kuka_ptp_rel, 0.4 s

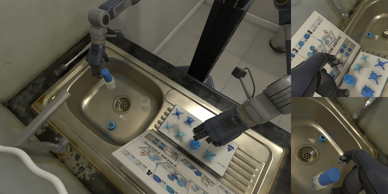R joints 58 49 -69 83 50 -65 -8, 566 -278 176, -1 -1 -100, 94 34 -2, 64, tips 15 7 124, 24 87 125, 6 86 125, -10 40 66, -21 39 60. L joints 52 56 -52 95 56 -87 -6, 541 259 308, 0 0 -100, -90 43 0, 56, tips 15 -11 125, 24 -82 126, 6 -82 125, -10 -40 66, -22 -39 59. Torso joints 638. Base. Camera 748 197 835, -28 -30 -91, -66 75 -4

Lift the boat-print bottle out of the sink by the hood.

R: PTP_REL {A1 -0.39, A2 -0.88, A3 -2.33, A4 -2.24, A5 -1.36, A6 2.73, A7 -0.01}
R: GRIP(64.0)
L: PTP_REL {A1 -0.04, A2 0.14, A3 0.08, A4 0.01, A5 0.09, A6 -0.11, A7 0.07}
L: GRIP(56.2)
SET_torso({t1 -1.0})
